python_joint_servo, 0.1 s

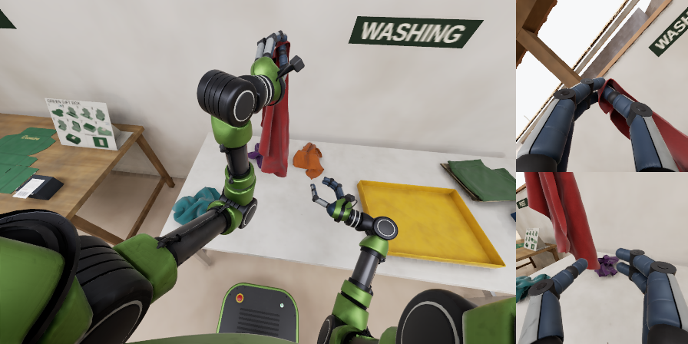R joints 25 -9 116 92 -97 17, 520 -175 291, 84 54 0, 54 -84 0, 40, tips 0 -30 145, 12 28 146, -12 28 147. L joints -23 44 138 7 -107 34, 598 27 718, 94 -13 31, 18 -60 -78, 0, tips 0 5 146, 12 -3 148, -12 -6 147. Torso joints 643. Base. Head 8 52. Camera 108 9 862, 61 9 -79, 14 -99 0
right.servo_j([0.434, -0.155, 2.019, 1.611, -1.697, 0.298])
right.gripper.move(0.040)
right.move_thumb(0.000, -0.030, 0.145)
right.move_index(0.012, 0.028, 0.146)
right.move_middle(-0.012, 0.028, 0.147)
left.servo_j([-0.397, 0.768, 2.402, 0.127, -1.867, 0.601])
left.gripper.move(0.000)
left.move_thumb(0.000, 0.005, 0.146)
left.move_index(0.012, -0.003, 0.148)
left.move_middle(-0.012, -0.006, 0.147)
torso.move(0.643)
base.move(0.000, 0.000, 0.000)
head.move(0.140, 0.907)

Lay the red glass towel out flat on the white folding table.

right.servo_j([0.401, -0.150, 2.027, 1.619, -1.710, 0.332])
right.move_middle(-0.012, 0.028, 0.146)
left.move_thumb(0.000, -0.010, 0.139)
left.move_index(0.012, 0.009, 0.142)
left.move_middle(-0.012, 0.005, 0.142)
